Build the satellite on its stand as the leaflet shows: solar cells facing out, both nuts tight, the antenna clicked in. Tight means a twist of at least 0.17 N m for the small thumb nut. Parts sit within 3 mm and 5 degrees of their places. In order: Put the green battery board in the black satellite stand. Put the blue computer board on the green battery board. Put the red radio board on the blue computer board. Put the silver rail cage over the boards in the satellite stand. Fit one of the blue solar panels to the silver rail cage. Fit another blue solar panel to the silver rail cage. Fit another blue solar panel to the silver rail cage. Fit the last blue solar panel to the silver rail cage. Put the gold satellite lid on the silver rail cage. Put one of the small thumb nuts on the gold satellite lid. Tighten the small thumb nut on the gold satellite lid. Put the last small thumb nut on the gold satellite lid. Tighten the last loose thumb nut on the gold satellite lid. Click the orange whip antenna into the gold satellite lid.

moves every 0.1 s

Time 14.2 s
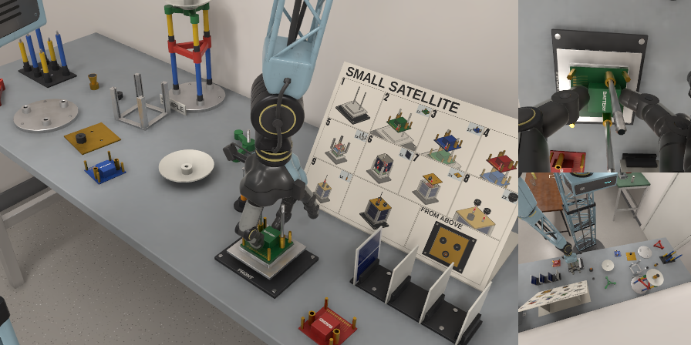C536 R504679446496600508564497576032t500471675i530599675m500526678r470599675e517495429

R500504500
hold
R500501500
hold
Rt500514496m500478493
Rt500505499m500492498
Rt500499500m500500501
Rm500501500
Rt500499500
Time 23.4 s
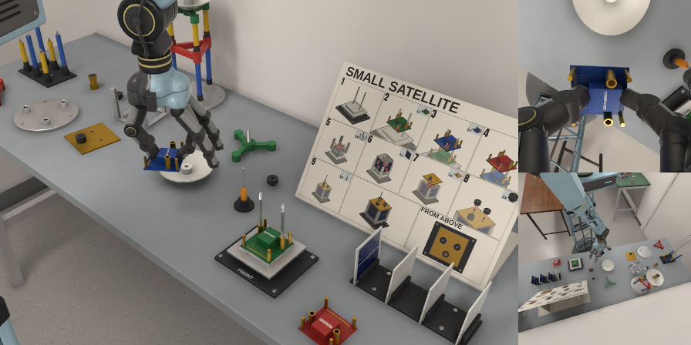C536 R457657481502600500600498498032t500472675i530595676m500527677r470594677e500485463

R542485468500477500500e498466480
R542485468499478500500
R541485468499478500500
R542485468500478499500
R542485467500477499500
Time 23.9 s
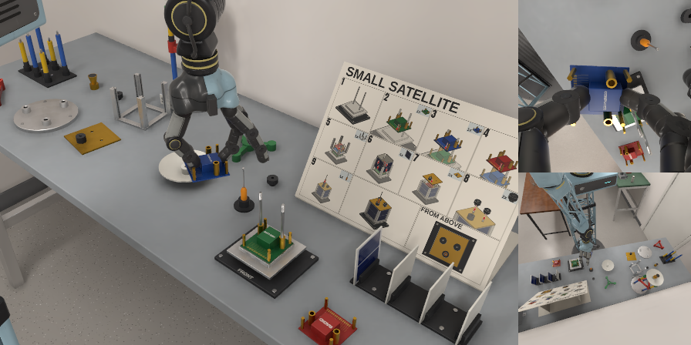C536 R479649465502600502592497538032t500472675i530595676m500527677r470594677e499469453

R542485466500477500500
R542486468500478500500
R542489468500478499500
R541494469499479499500
R531507476499484499500
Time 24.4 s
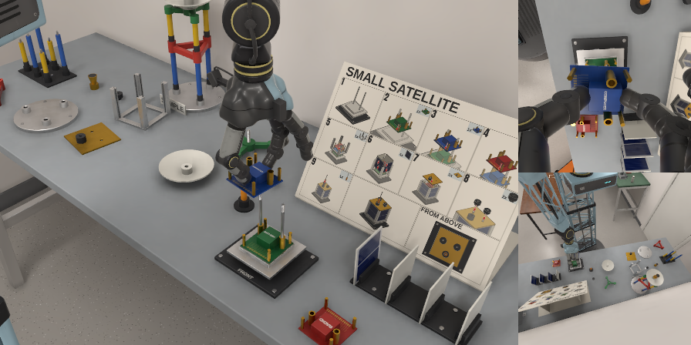C536 R501644448502600502570497572032t500472675i530595676m500527677r470594677e500460440

R519519486500490499500
R508520494
R503512498500499500500
hold
R499501501
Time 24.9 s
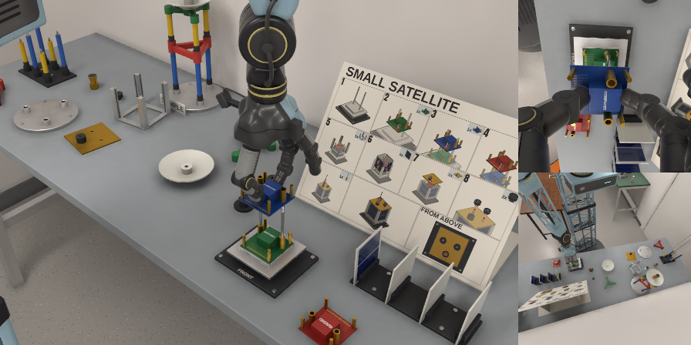C536 R504651446501600503565497576032t500472675i530595676m500527677r470594677e505466437

hold
hold
hold
hold
hold
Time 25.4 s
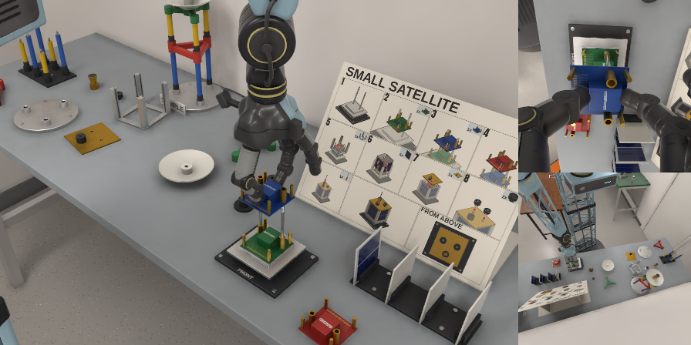C536 R504651446502600503565497576032t500472675i530595676m500527677r470594677e505467437

R500503500
R499506501501499499500
R499508501
R499507500
R500505500
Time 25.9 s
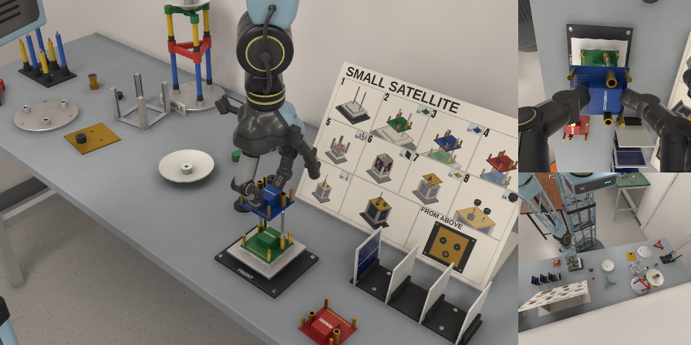C536 R504654446502600504565496576032t500472675i530595676m500527677r470594677e507470436

hold
hold
hold
R500510500
R500520500
